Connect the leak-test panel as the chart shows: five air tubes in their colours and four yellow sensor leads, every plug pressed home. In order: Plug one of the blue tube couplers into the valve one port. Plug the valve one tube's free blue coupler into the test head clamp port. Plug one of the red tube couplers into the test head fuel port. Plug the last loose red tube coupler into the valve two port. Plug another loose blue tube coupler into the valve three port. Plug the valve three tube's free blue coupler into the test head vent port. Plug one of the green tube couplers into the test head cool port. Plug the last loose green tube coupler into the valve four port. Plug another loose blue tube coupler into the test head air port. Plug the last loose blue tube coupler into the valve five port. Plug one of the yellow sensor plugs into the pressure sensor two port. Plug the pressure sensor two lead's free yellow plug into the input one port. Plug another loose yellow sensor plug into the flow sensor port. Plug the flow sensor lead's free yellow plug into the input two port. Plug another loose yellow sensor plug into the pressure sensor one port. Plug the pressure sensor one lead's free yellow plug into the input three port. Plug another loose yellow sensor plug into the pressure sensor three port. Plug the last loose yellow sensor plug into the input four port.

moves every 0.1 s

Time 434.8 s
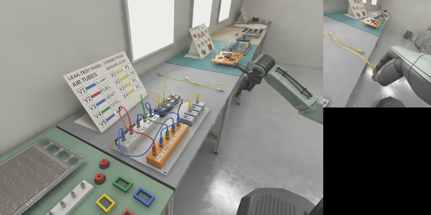C533 R603616463476595521558497581000t519541648i522566650m508554576r487552568e667603382

R508466493519503501500
R507464493518504502500
R506461492517505502500
R505457490516507502500
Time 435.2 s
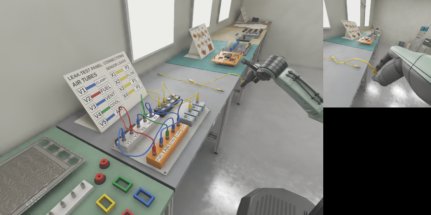C533 R607600461477585548563476574000t519541648i522566650m508554576r487552568e673603379

R505453489515509503500
R504451489513510504500
R502450489512511505500
R502449489511511505500
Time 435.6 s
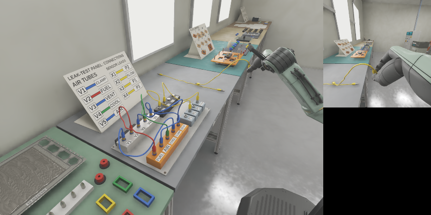C533 R609577456481572567574466557000t519541648i522566650m508554576r487552568e665603381

R502448490511511504500
R502448490511512504500
R502449489511512504500
R502449489511512504500
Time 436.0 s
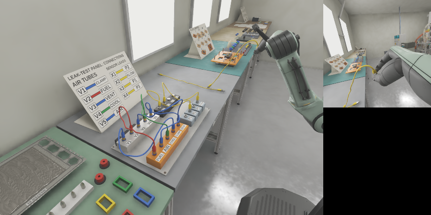C533 R610557453488560579584463540000t519541648i522566650m508554576r487552568e647601384

R500452489510511504500
R495464484510508504500
R489482479509502504500
R484509478505494503500
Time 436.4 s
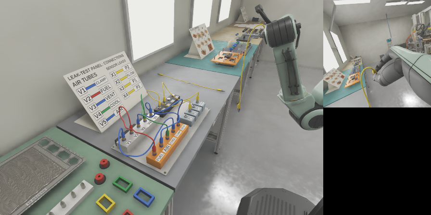C533 R609539446496548588590464524000t519541648i522566650m508554576r487552568e634597382

R480532479501488502500
R479542480499486501500
R479543481499485501500
R479544482499484500500
